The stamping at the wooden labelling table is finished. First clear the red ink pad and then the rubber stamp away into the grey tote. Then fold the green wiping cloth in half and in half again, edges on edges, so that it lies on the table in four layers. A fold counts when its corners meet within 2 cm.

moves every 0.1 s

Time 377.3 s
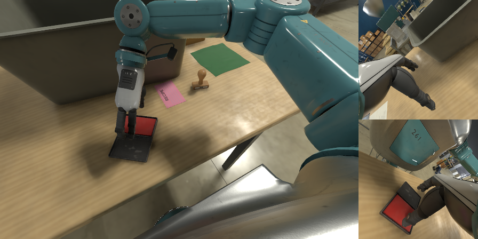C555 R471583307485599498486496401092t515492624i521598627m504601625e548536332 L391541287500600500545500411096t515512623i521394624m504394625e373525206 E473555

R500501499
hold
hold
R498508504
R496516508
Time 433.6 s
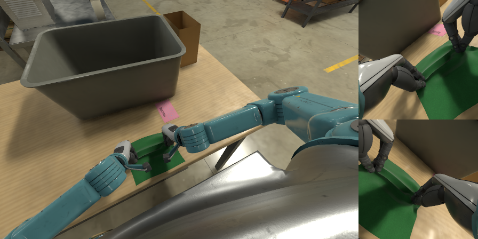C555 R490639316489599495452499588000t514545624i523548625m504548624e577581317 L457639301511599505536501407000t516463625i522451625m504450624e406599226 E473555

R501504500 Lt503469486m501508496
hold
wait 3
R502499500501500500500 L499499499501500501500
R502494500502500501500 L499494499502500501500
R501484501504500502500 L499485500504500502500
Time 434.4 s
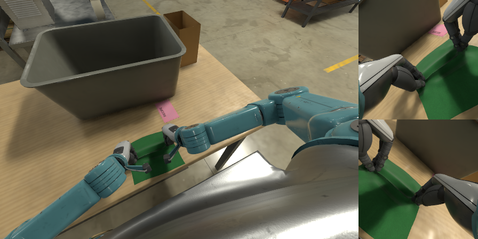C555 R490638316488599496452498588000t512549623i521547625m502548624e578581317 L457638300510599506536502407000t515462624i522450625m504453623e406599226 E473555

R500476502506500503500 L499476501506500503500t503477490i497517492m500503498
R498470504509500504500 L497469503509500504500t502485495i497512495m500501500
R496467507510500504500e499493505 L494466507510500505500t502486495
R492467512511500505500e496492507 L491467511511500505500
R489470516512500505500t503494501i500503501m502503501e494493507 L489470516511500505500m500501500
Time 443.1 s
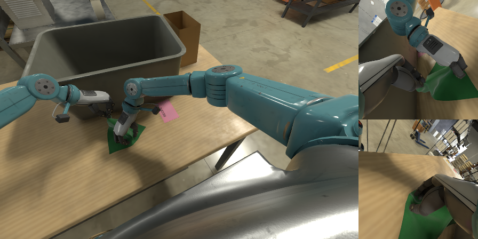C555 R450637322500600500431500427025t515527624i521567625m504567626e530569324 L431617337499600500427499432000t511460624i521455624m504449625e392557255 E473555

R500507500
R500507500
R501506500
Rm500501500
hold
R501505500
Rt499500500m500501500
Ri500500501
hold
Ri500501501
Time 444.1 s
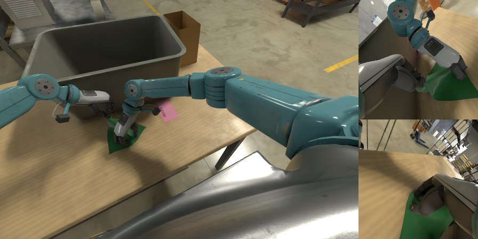C555 R450639322500600500431500427026t515526624i521566626m504568625e529570324 L431617337499600500427499432000t511460624i521455624m504449625e392557255 E473555

hold
Rt500503500i500496500m500497500
R501505500t500504500i500494500m500495500
R501504500t500505500m500495500
Rt500504500i500494500m500495500
R502505501t500504500i500494500m500495500
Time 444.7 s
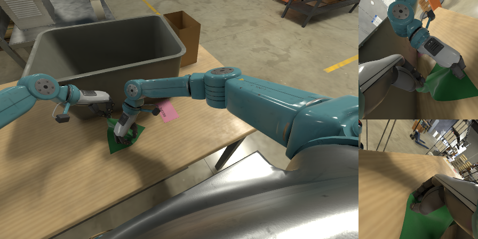C555 R450639321500600500431500427018t515530624i521562626m504563625e529570324 L431617337499600500427499432000t511460624i521455624m504449625e392557255 E473555

Rt500504500i500494500m500495500
Rt500504500i500493499m500495500
Rt500505500i500496500m500495500
Rt500505500i500499500m500495500
R501504500t500505500i500501500m500495500
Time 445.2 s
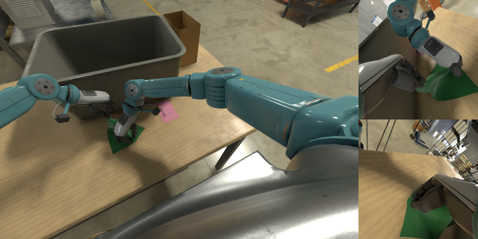C555 R450639322500600500431500427006t515534625i521555626m504556626e529570324 L431617337499600500427499432000t511460624i521455624m504449625e391557255 E473555

Rt500506500m500494500
Rt500506500m500494500
Rt500502499i500499499m500496499
Rt501514495i499489497m500495497
Rt502525490i499482494m501492495
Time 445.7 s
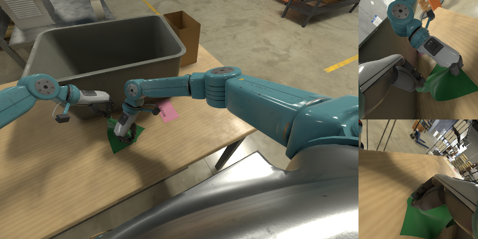C555 R450639322500600500431500427001t515537625i521556626m504550626e529570324 L431617337499600500427499432000t511460624i521455624m504449625e391557255 E473555

Rt504532486i498479491m501490494
hold
hold
hold
hold
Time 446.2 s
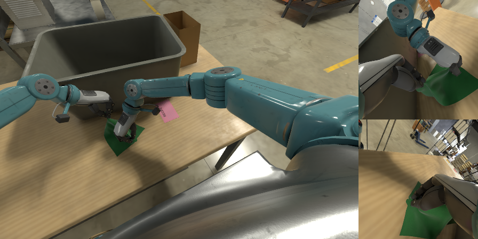C555 R450639322500600500431500427000t516537625i523552625m505551626e529570324 L431617337499600500427499432000t511460624i521455624m504449625e392557255 E473555

hold
hold
hold
R503500498 L499499501500501500500
R504495496 L499498501
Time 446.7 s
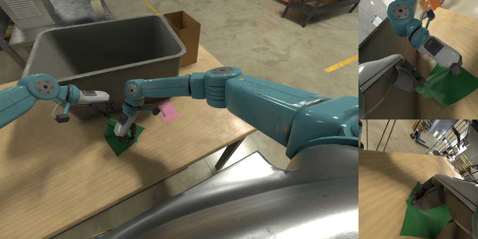C555 R450638321500600500431500427000t516538625i523552625m505551626e530570324 L430617337499600500426499432000t511460624i521455624m504449625e392557255 E473555

R505486494 L499496501
R505478492 L499494501500500499500
R507471490 L498493502
R508468489 L498493502500499499500
R510468494501495498500 L498493501502495499500
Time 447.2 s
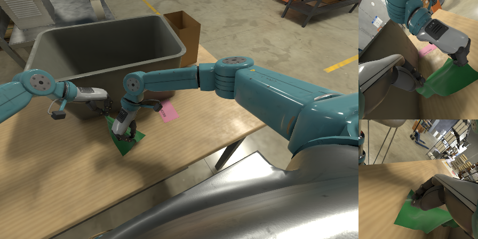C555 R453628318500600501431500427000t516538625i523552625m505551626e537565328 L430615338500600500426500433000t511460624i521455624m504449625e392556256 E473555

R510471499503490497500e502479508 L497494500505491498500e489494489
R509478505505487497500 L495496499506487497500t506486495i498507497m501506498
R509487510506485496500 L495498498506485497500t506483494i498509496m501507497
R508492513507485496500 L497499498507485497500t506480492i498511494m501508496
R508494513507485496500 L497499498507485497500t507477490i500514493
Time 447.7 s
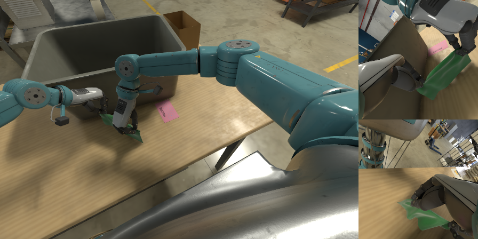C555 R458616320504600509448510415000t516537625i523552625m505551626e535556331 L428612337504600509442509419000t510460624i519455624m504449626e385553248 E473555

R508494514507484496500 L497499497507485496500t508475489i499515492m501510495
R507495514507484497500 L498500497507485496500t508472487i497516491m500511494
R507495514507485497500 L498501497507485497500
R507496514506485497500 L499500497507484498500
R506497515506484498500 L500501497507484498500
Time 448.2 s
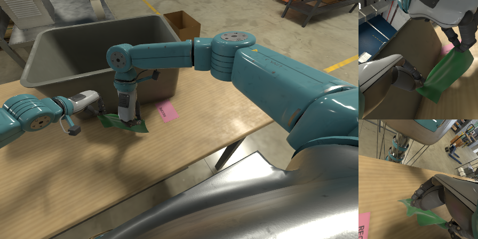C555 R462613328505597524477524406000t516537625i523552625m505551626e531552330 L428612336505597524469525408000t511459624i521455624m502450625e382558241 E473555

R506499515507484499500 L500501498507484499500m503509495
R505500516507484499500e495490500 L501502498506484500500
R504500517507485499500e496492499 L503502498506484500500
R504500517506485500500e498495500 L503502497507484500500
R504501517506484501500t502532485 L504502497507484501500
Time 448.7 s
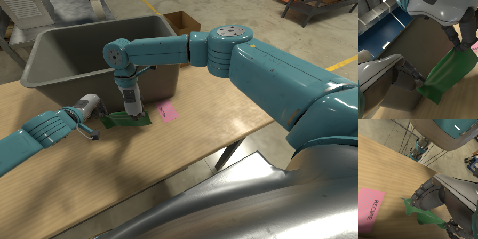C555 R464613337497594535505535407000t517537625i523552625m505551626e529549330 L429613335498593536497536407000t512459624i522455624m505449625e385572236 E473555

R504502518506484501500 L504502497506483501500
R504502518506484501500 L504502498506484501500t506476489i497514492m500509495e515518503
R504502515506486500500 L504502497506486501500t506475488i497515492
R503501513505489500500 L503502497505488501500t507473487i497516491
R502501510504492500500 L502502498503491501500
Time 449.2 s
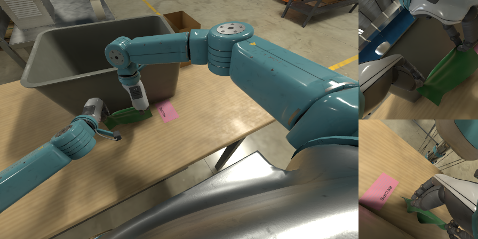C555 R465614345487590542527544414000t516537625i523552625m505551626e528548330 L431613334488589543519545413000t512459624i521454624m504449625e393582237 E473555

R502500508503494500500 L501502499502494501500i497517491
R502500505
L498501499500499501500
hold
hold
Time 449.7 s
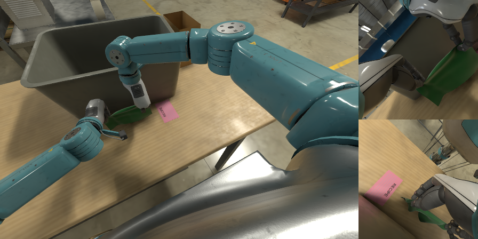C555 R465614347483589543533546418000t515538625i523551625m505551626e529547330 L431614334484588544526547416000t512459624i521455624m504449625e395584238 E473555

R502501501
hold
hold
hold
hold
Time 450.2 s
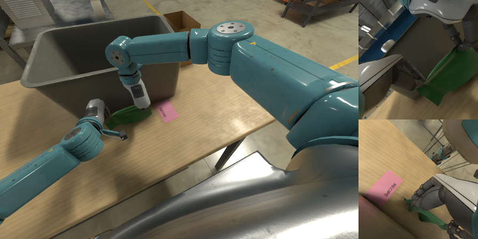C555 R465614347483589543533546418000t515538625i523551625m505551626e529547330 L431614334484588544526547416000t512459624i521455624m504449625e395584238 E473555

hold
hold
hold
hold
hold
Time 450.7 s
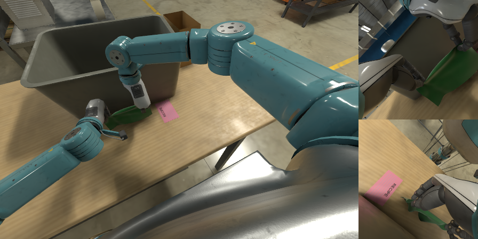C555 R465614347483589543533546418000t515538625i523551625m505551626e529547330 L431614334484588544526547416000t512459624i521455624m504449625e395584238 E473555

hold
hold
hold
hold
hold
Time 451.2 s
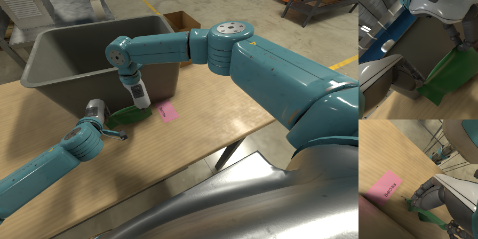C555 R465614347483589543533546418000t515538625i523551625m505551626e529547330 L431614334484588544526547416000t512459624i521455624m504449625e395584238 E473555

hold
hold
hold
hold
hold
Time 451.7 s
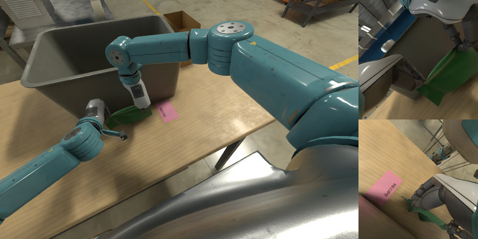C555 R465614347483589543533546418000t515538625i523551625m505551626e529547330 L431614334484588544526547416000t512459624i521455624m504449625e395584238 E473555

hold
hold
hold
hold
hold
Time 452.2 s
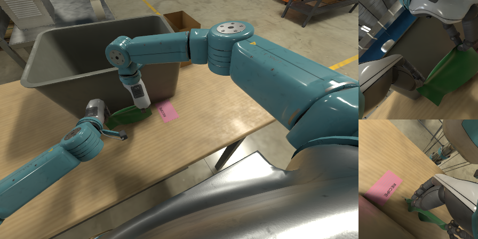C555 R465614347483589543533546418000t515538625i523551625m505551626e529547330 L431614334484588544526547416000t512459624i521455624m504449625e395584238 E473555

hold
hold
hold
hold
R504503496 L501503495
